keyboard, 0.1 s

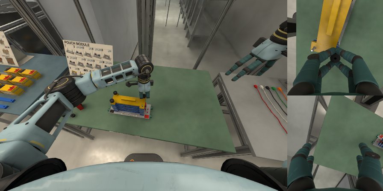R 439 283 322, 0 100 0, -97 0 -25, 112, tips 19 -66 131, 19 66 131, -19 66 131, -19 -66 131. L 0 473 336, 0 100 0, -13 0 99, 0, tips 19 6 130, 19 -5 131, -19 -6 131, -19 5 131. Base. Head 0 54. Camera 622, 0 81 58, 100 0 0

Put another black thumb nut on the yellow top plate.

L> f2
